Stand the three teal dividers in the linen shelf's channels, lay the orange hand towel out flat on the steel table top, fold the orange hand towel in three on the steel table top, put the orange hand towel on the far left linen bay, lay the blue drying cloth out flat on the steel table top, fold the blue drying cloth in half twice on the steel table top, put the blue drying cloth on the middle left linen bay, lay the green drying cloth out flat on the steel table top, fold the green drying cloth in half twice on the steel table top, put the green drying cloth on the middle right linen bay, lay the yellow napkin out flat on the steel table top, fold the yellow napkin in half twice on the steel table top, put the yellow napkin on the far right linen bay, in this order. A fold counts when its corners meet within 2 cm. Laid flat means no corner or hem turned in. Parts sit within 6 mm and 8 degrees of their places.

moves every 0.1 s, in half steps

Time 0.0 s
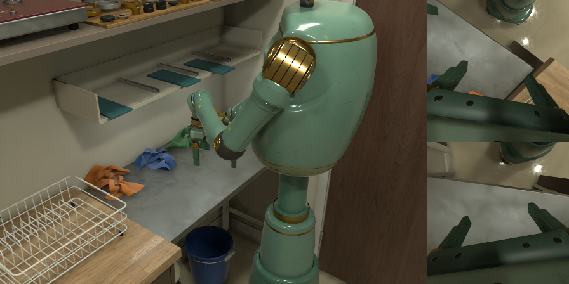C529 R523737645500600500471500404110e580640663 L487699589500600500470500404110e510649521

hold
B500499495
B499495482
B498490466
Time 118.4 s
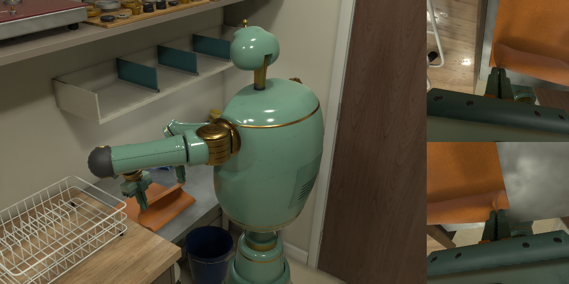C529 R465743613511597481562508578003e523701655 L433743570522597493561492579002e421655509

R482528519 L477528514
R484532517 L478530512
R486534516 L480532511
R486532516 L480534511
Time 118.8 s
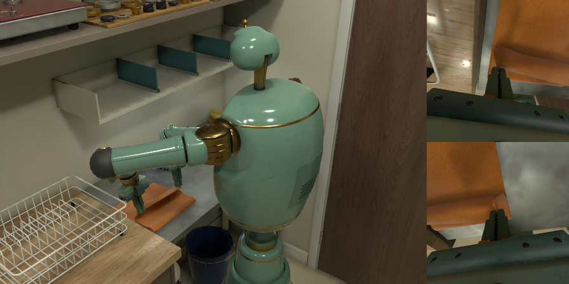C529 R461750616511597481562508578003e522703651 L429750573522597493561492579002e420659514

R487532516 L480532511
R489532513 L482530509
R490528511 L485528508
R494524510 L489522505
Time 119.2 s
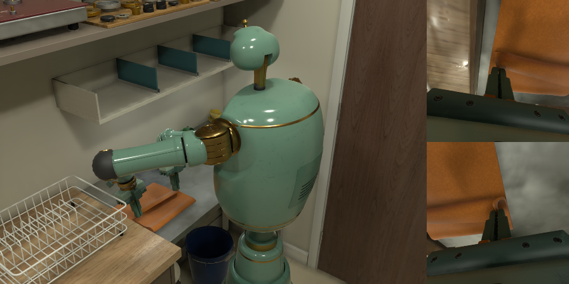C529 R458756618511598481562508578003e522704648 L426756575521597493561492578002e420663518

R498518509 L490516502
R500510506 L494510500
hold
hold
hold
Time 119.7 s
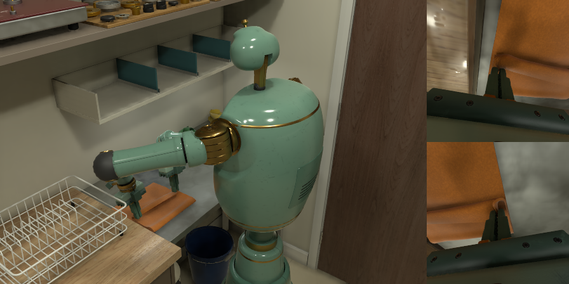C529 R457758618511598481562508578003e521704647 L425758576521597493561492578002e420665519

R505494503 L499492496
R507484502 L501482496
R510474499 L504472493
R514468497501498498500 L508466490e497474486
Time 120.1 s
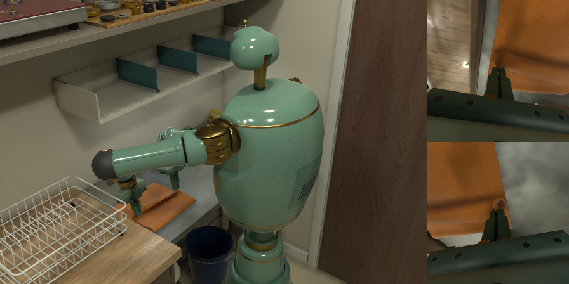C529 R458753618511598481562509578003e522703649 L426753575521598493562492578002e420663517

R515462494 L511460487e498470484
R516460492 L513460486
R520462489 L514462484
R521468486 L515466480
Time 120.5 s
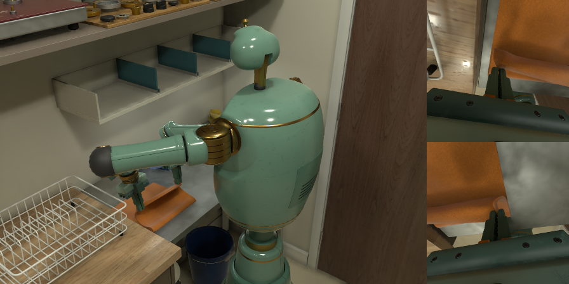C529 R461746615511598481561508579003e522701652 L429746573521598494561492579002e420657513

R521470486 L517468479
R524472488e501496512 L520470480
R525474485 L521472478
R529474482 L525472475
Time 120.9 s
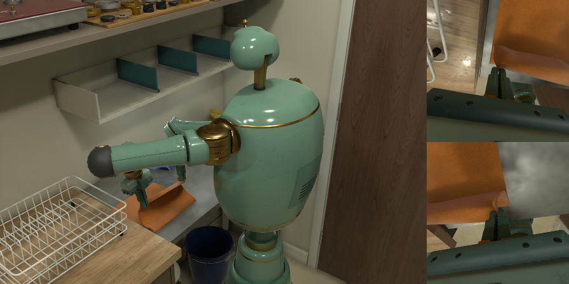C529 R466739611511598481561508579003e523700655 L435739568521598494561492578002e421654507

R531474478 L526474473
R535474475 L528476472
R537480476 L530480472
R537484476 L530482474
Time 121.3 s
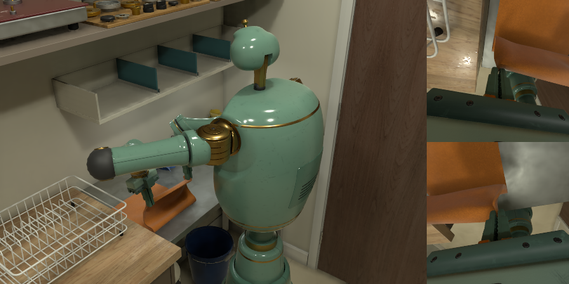C529 R473734606511598481561508579003e523698658 L440734563521598494561492579002e423652501

R535490477 L530488474
R534496479 L530494474
R532502479e506508499 L528502474
R533508477e509514496 L528508474e506500484
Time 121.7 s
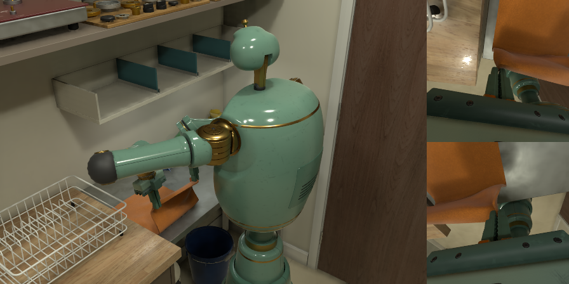C529 R480733600511598481561508579003e524698659 L448733558521598493561492578002e424652496

R533514477e511516495 L528514474
R534518479e513516495 L528520474
R532522479e515520492 L529524476
R528524480 L526524479
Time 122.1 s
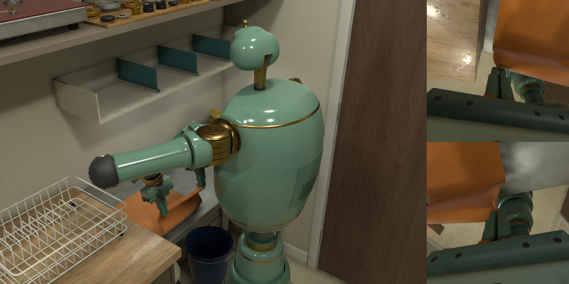C529 R487737596511598481561508579003e527702658 L455738553521598493561492578002e425653493

R521522486 L518520483
R515516492 L513514486
R509510496 L506508492
hold
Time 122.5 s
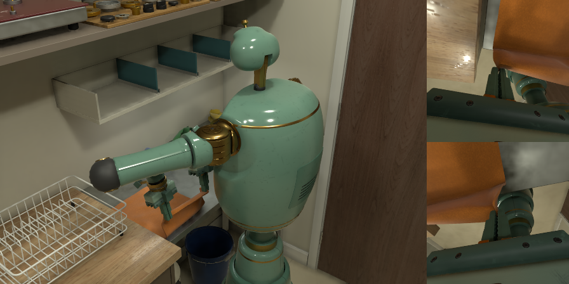C529 R489740594511598481561508579003e529705656 L457740551521598493561492578002e426655492

hold
hold
R497498505499500496500 L492498502498500499500
R492496508497500495500 L487494505495500495500
R485494514494498491500 L482492511492502492500
